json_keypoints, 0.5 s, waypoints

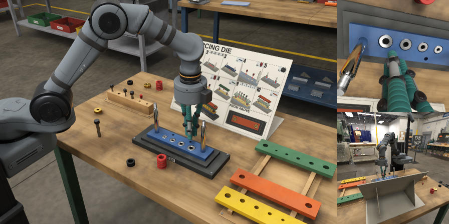R 412 -424 79, 1 0 -100, -78 62 -1, 12. Base. Camera -305 -853 686, 69 50 -53, 57 -82 -3
{"arm": {"points": [410.8, -424.0, 199.4, 424.9, -434.4, 79.6, 400.1, -414.5, 79.2]}, "base": [0.0, 0.0, 0.000]}

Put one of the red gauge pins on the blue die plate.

{"arm": {"points": [411.2, -423.5, 196.8, 422.8, -433.3, 76.9, 401.3, -416.0, 76.6]}}
